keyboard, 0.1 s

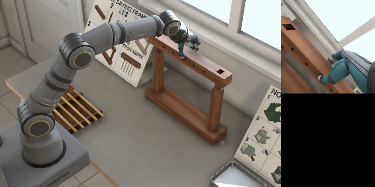R 153 967 1295, 6 100 1, 73 -5 69, 38, tips 13 12 105, 17 63 105, 4 63 105. Base. Camera 1280, -1 67 75, 100 2 0

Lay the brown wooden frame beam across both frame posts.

> f2 x15
